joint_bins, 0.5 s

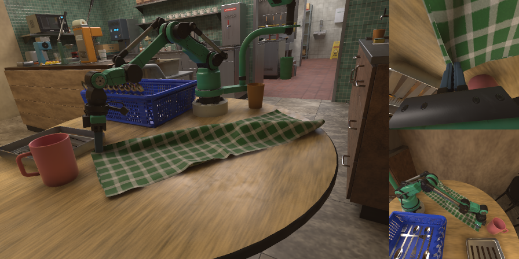R joints 54 59 120 -4 81 23, 266 -392 32, 3 -17 -98, 97 23 -1, 2. Camera 868 -243 278, -91 18 -36, 22 97 -8

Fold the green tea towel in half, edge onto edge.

131 129 137 130 127 125 87
